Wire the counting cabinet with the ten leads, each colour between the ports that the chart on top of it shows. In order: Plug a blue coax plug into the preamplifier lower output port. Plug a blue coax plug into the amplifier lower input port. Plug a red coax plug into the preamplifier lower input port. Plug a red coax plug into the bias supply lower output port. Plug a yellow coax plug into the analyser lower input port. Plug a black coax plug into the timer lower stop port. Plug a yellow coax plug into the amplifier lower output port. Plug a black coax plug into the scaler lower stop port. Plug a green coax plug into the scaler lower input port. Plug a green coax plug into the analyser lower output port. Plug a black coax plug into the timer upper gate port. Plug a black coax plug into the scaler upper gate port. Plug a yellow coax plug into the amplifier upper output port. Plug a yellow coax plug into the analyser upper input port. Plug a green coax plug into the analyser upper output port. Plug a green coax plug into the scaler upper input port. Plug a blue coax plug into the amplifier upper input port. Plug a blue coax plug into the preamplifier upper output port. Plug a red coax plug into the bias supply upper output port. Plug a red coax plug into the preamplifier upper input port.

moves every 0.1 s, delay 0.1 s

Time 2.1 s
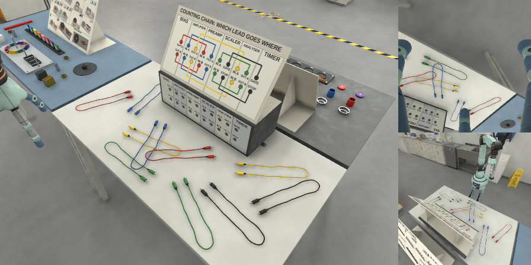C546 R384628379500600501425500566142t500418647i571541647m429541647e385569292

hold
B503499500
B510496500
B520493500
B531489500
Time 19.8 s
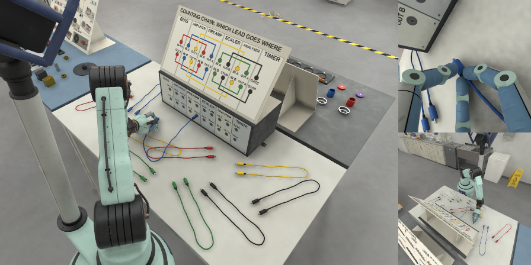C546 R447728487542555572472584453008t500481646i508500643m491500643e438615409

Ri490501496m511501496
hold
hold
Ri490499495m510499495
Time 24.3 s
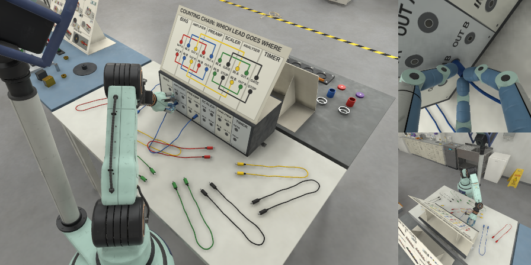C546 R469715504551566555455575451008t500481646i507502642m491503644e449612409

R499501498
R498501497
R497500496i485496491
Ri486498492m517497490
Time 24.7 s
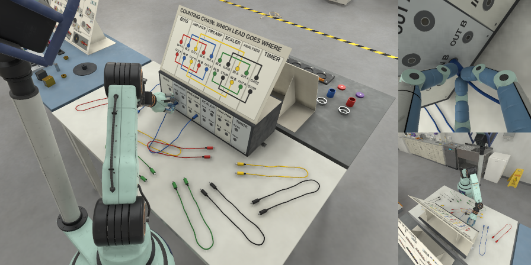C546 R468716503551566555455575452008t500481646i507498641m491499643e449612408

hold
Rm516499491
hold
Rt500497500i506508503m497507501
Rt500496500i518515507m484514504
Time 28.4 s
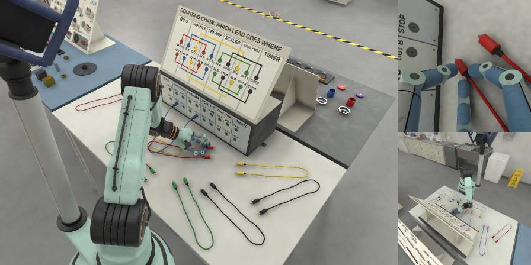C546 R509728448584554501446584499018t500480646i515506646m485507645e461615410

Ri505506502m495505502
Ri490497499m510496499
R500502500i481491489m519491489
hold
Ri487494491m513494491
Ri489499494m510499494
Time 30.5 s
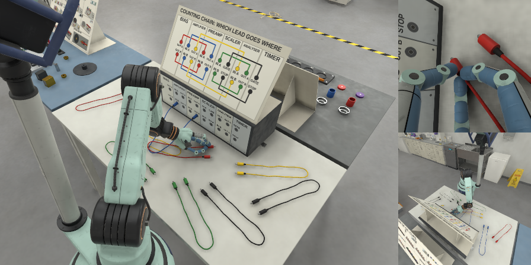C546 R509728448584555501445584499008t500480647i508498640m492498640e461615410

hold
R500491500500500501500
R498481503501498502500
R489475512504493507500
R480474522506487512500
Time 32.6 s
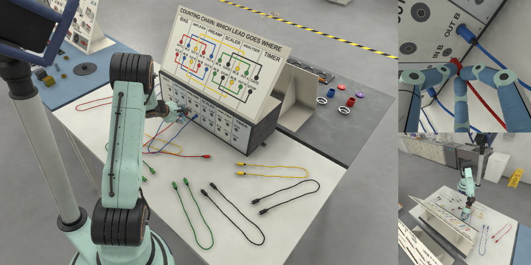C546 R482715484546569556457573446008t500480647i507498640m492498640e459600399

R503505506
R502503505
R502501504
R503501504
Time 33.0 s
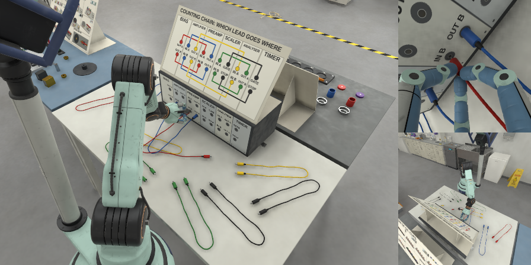C546 R483716486548566558459575448008t500480646i507498640m492498640e459602401

R504500505
R506500506
R508499508
R509499510
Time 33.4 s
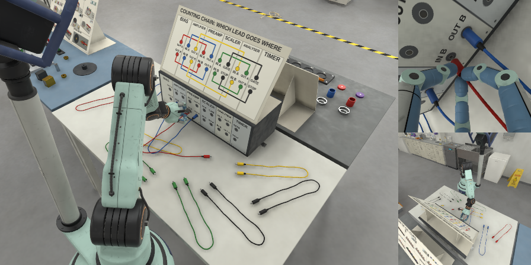C546 R484716487547566558459575448007t500480646i508501640m492500640e459603401

R511500512501500499500
R512501512
R512502512
R511503511
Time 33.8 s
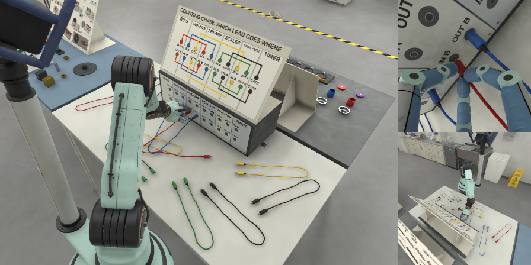C546 R484715487547566558459575448009t500480647i508504640m492504640e460603401

R508504508
R505504505
R503504504
R503503503
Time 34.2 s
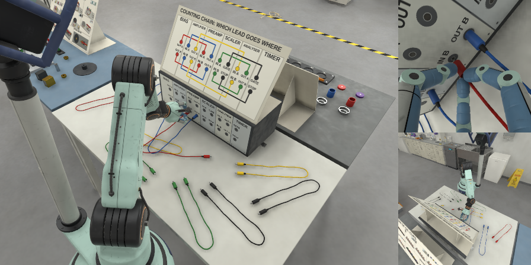C546 R484715487548566558459575448008t500480647i508502640m492502640e459602401

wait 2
R504501504i484495491
hold
R503501503
R501501500
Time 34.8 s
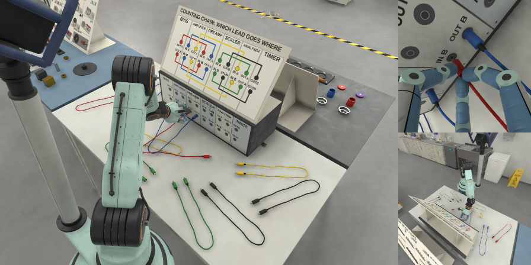C546 R484716487548566558459575448008t500480647i507501640m492500640e459603401

R498500497
R496499494
R494499492
R495499494
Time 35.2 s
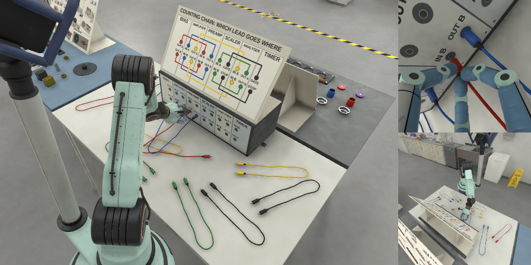C546 R483716485548566558459576449007t500480647i507499640m492498640e458601400

R498500498
hold
hold
R502500501502502498500
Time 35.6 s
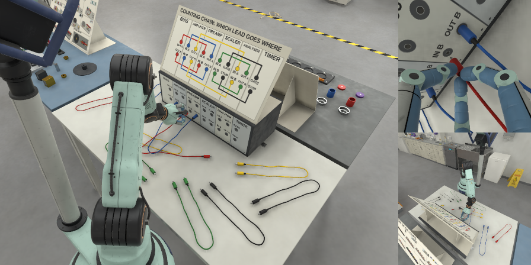C546 R482716484548565558459576449007t500480647i507499640m492498640e458601400

R503500502504503496500
R503501504503502497500
R503502504
R503501504
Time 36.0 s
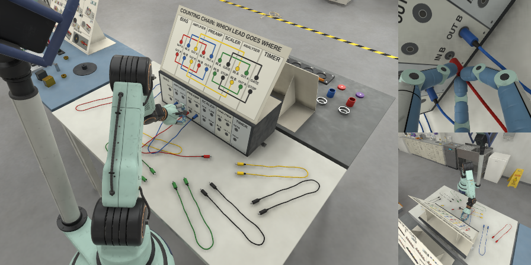C546 R483716485552561559461579453007t500480647i507499640m492498640e457603402

R503501504
R503500504
R504499505
R506499506
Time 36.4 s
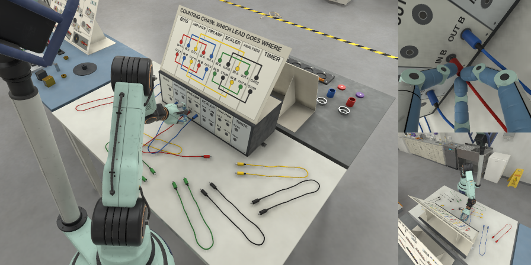C546 R484716487552561559461579453007t500480647i507499640m492498640e458604403

R507499507
R508499509
R508500509
hold
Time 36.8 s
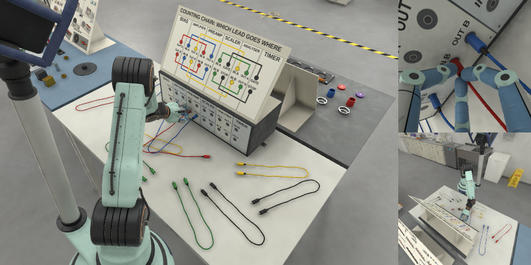C546 R485716488552562559461579452007t500480647i507501640m492500640e459605403

hold
R503501503
R500501499
R498501498
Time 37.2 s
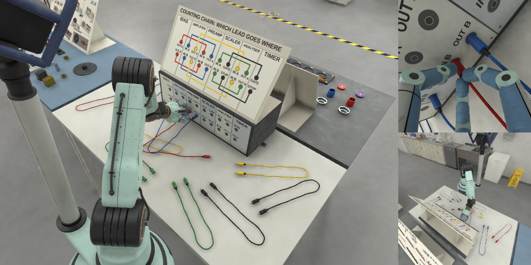C546 R485716488552562559461579453007t500480647i507501640m492500641e459604403

R497501497i485496491m517496490
Ri485497491
hold
hold
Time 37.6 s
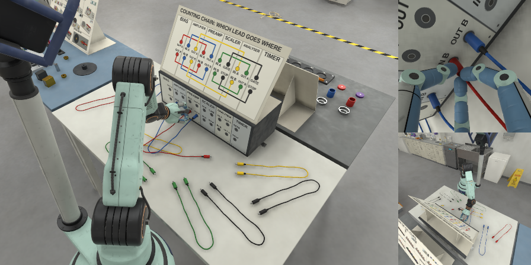C546 R485716488552561559461579453007t500480647i507499640m492498640e458604403

Rt500497500i516514507m484513507
Ri519516508m481516508
Ri521518508m479518508
Ri508508503m493509503
R498496498i502503500m502501499
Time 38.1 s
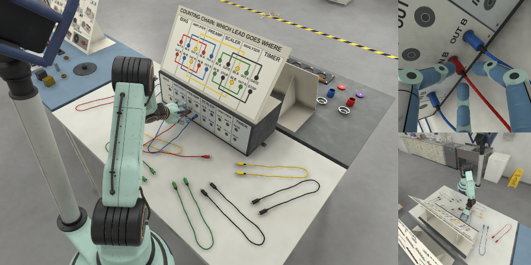C546 R484716487552561559461579453036t500477647i524513648m475513648e458604403

R496489494500501500500i498500499m506497498
R495483485500505500500i498499499
R497481472501511500500i498498499
R502486462501518499500i497497500
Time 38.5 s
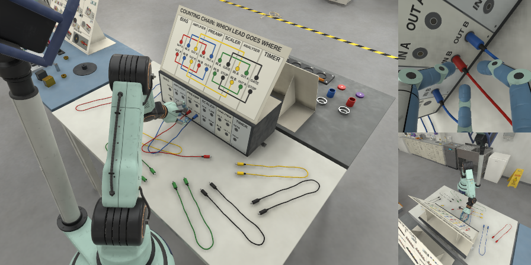C546 R483711482555561557458579455033t500477647i522514647m479512647e456599398

R508497455501523499500
R512506453501526500500i498498500
R514509452501528499500
R513510453500527499500
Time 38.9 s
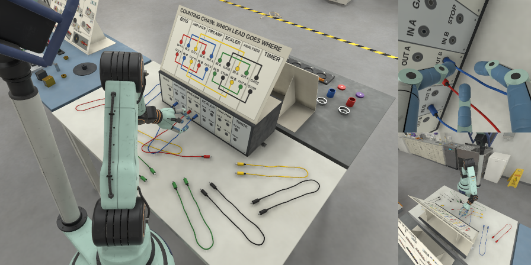C546 R487710462571560537446580473030t500477647i520512647m480512646e453597397

R512510453500527498500
R511512456500526498500
R509514462499523498500
R506515474499516499500
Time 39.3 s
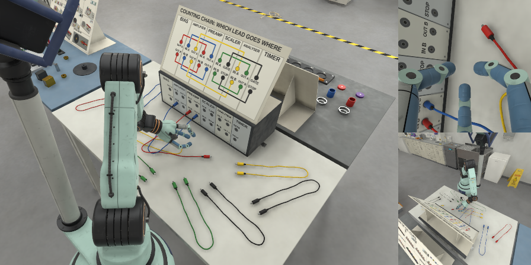C546 R492714442581558508442581495030t500477647i520511647m480512646e453601400

R503515487500509499500
R502512495
hold
hold
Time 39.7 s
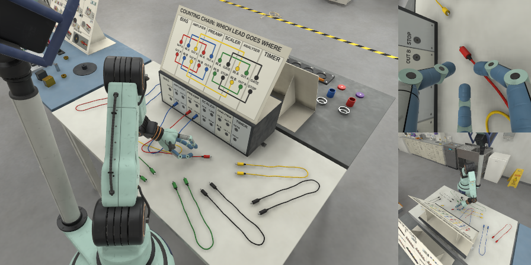C546 R494720437582557498443582502030t500477647i520511647m480512646e453604403

R500500500
hold
R506502500t500503499i496498498m503498499
R518505498499501499500t500512495i485491492m514492493
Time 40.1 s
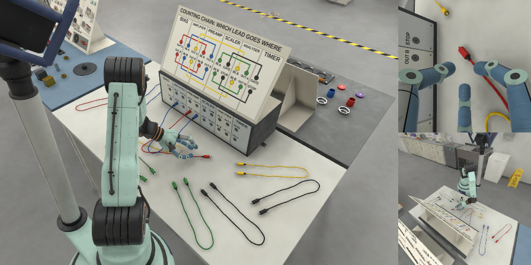C546 R495720437582557498443582502029t500478646i519511647m480512646e453605403

R524508497499501498500t500504499i494497498m505497498
R520511499t500511495i485491492m515491492
R512512499501500499500t500498502i502501502m499500502
R508512499t500507497i492495496m509495496
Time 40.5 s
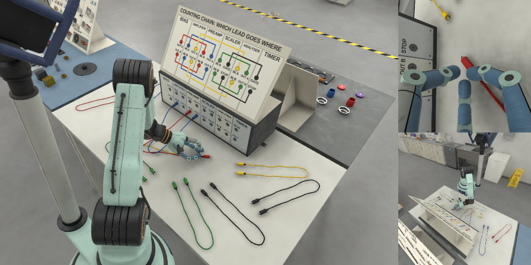C546 R503725436583555497445583502003t500488643i507503641m492504641e458609406

R504510500500500499500t500493504i510506506m491505506
R502508500
R501505500
Ri505503502
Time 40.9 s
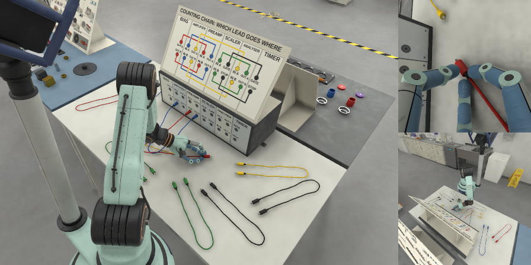C546 R504728436584555497446584502016t500482646i513506645m486506645e458612408

Ri504504501m496504501
Ri505505502m496505502
Ri505506502m495506502
Ri483492491m518492491
Ri481491490m519491490
Ri483492490m517492490
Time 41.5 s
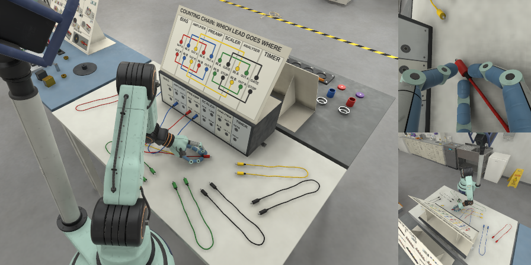C546 R504728436584555497445584502007t500481647i508502642m493502642e459612408

Ri489497494m511497494
Ri490500495m510500495
hold
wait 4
Ri483494487m517494487
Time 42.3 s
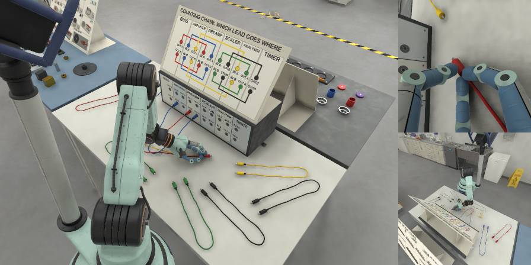C546 R504728436584555497445584502007t500481647i508501642m493501642e459612408

Ri481493486m519493486
hold
Ri481497488m518497488
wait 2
Rm518498489
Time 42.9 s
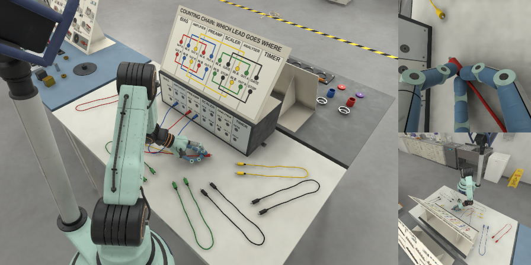C546 R504728436584555497445584502008t500480647i507498640m493498640e459612408

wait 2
R500491500
R498480503500499502500
R490471514500496504500
R480468526499492506500
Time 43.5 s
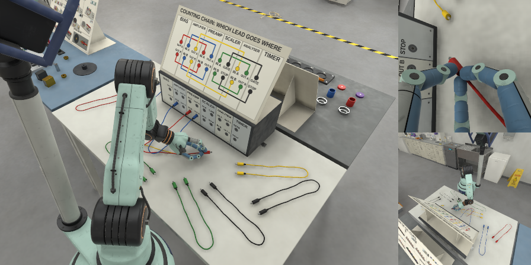C546 R503720438582557499443582501008t500480647i507498640m493498640e458605404

R472474537499487506500
R466482544499484505500
R463489546499483504500
R463492546499483504500
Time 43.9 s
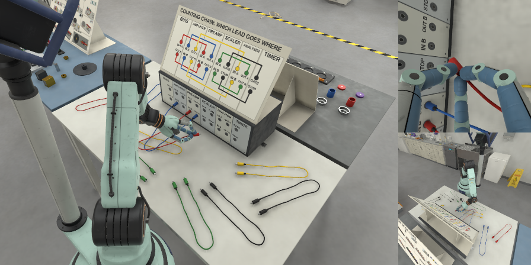C546 R489712456576563515438577486008t500480647i507498640m493498640e452600399

R462494547499482504500
R462495546499481503500
R462496546500481503500
R462497546500481503500
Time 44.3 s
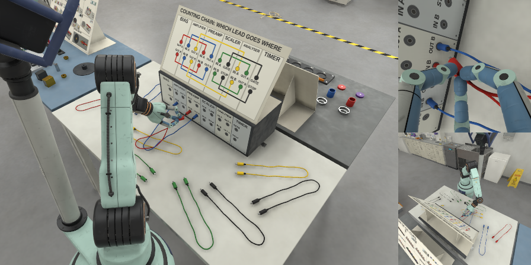C546 R472710477566567533441574468008t500480647i507498640m493498640e447602401

R462498548500481502500
R465501546500481502500
R474508544500483502500
R485514538500487501500
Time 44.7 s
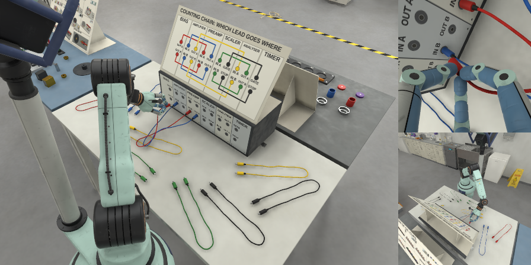C546 R457710498553569549449572453008t500480647i507498640m493498641e443608405

R497514527500492501500
R504510516500496501500
R505505507
hold
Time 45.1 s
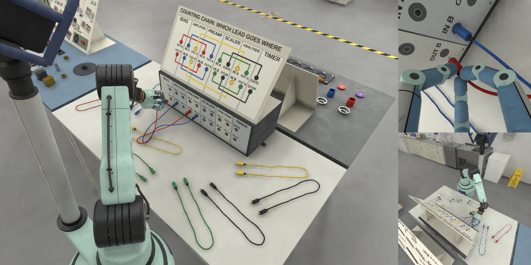C546 R456715506549570552452571449008t500480647i507498640m493498641e443614409

hold
hold
R503502503503500497500
R504503506505500495500
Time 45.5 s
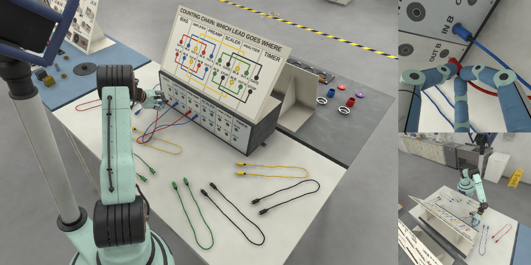C546 R457715506550568553454573450008t500480647i507498640m493498641e443615410

R502504507
R502503505501500499500
R503501504
R503500504
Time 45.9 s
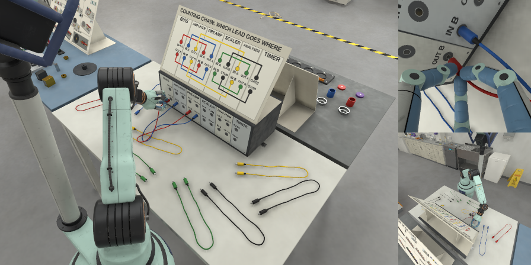C546 R458716509552565555456576452007t500480647i507498640m493498641e443617411

R504500504
R505500505
R506499506
R507499507
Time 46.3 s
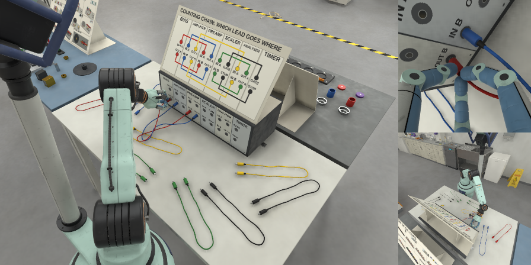C546 R459716510552565555456576452007t500480647i507499641m493499641e443618412

R508499508
R508500507i481495487m518495488
R506500505
Ri481493487
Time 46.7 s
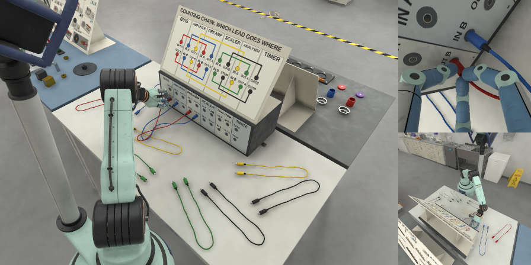C546 R460715511552566555456576452007t500481647i507501641m493501641e444619412

R503501502
R500501499
R498502497
R498501497
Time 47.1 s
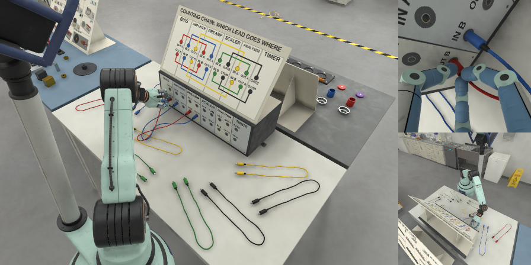C546 R460716511552565555456576452007t500480647i507498641m492498641e444618412

R498500497
hold
hold
Rt500497500i502506502m498507502
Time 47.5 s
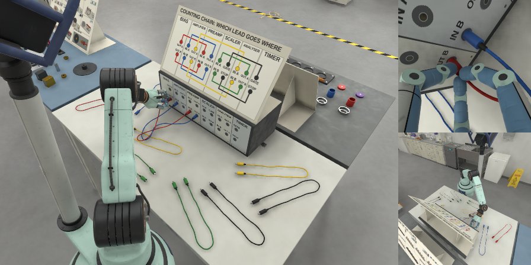C546 R460716511552565555456576452008t500480647i507497640m492497641e444618412

Ri519515507m483515507
Rt500497499i521518507m480518507
Rt500499500i517517506m484516506
Ri503505501m497505501
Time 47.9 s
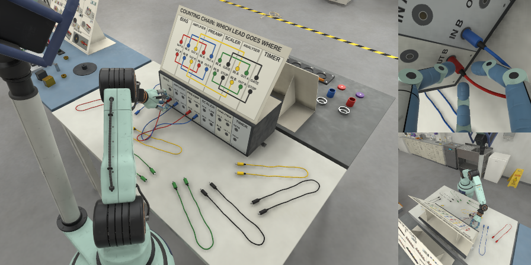C546 R459716510552565555456576452036t500477646i524513647m476513647e443618412

Ri496499499m504499499
R500499499i495496499m505496499
R498492496
R498484491499498501500
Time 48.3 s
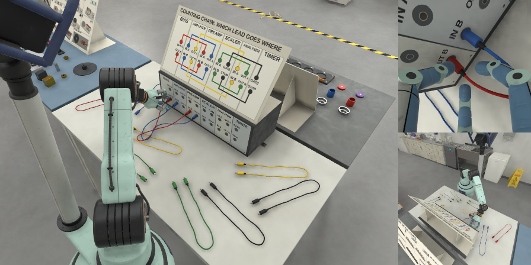C546 R459715509552565555456576452031t500477647i520512647m480512647e443617411

R506480478496493505500
R518481465492487509500
R530487455490484510500
R535495450490483511500
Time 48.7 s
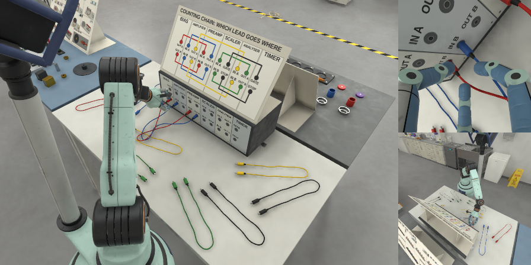C546 R465707496536575556458566438030t500477647i520511647m480512647e453600399

R535500451492483510500
R532502454493484509500
R529503457495486508500
R528504460497488506500
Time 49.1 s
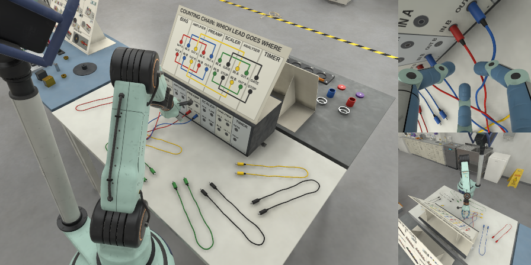C546 R478707476512583554466555423030t500477647i520511647m480512647e467589386

R527506460497489506500
R527506459498488506500
R528506457500487505500
R532506452501486505500
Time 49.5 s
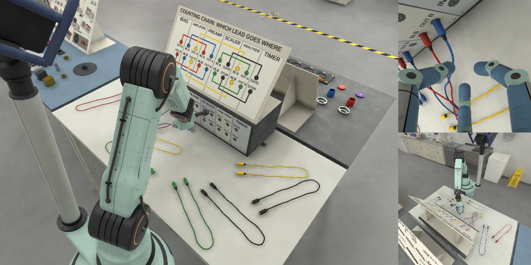C546 R490709459495584553477551417030t500477647i520511647m480512647e476585377

R535506450502485505500
R537505449503485505500
R539505450505484505500
R543505450507483504500
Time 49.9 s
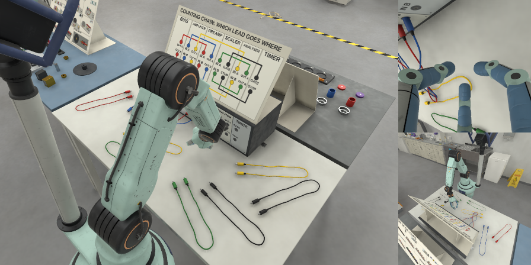C546 R506711436477580555492555417030t500477647i520511647m480512647e490586369

R546504456509482502500
R550504462510480501500
R551504472511477500500
R549503483510476499500
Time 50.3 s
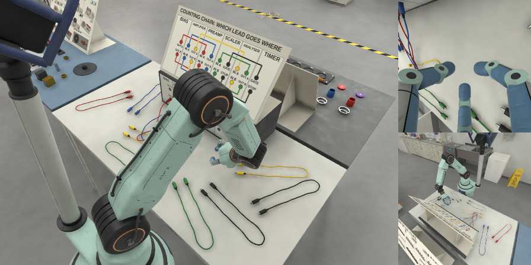C546 R526712420458570557515568428030t500477647i520511647m480512647e509595363

R544503494509476498500
R539503500508476497500
R535503505507477496500
R531502508506479496500
